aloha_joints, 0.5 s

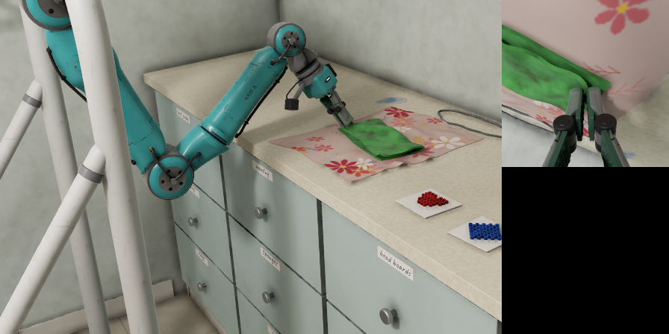R joints 5 17 117 -12 -104 -26, 889 -101 32, 47 -25 -85, -17 92 -36, 3. Camera 35 -1389 600, 39 83 -40, 89 -46 -9
[0.090, 0.294, 2.047, -0.212, -1.815, -0.459, 0.03]

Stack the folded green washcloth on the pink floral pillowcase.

[0.086, 0.286, 2.063, -0.214, -1.825, -0.458, 0.33]
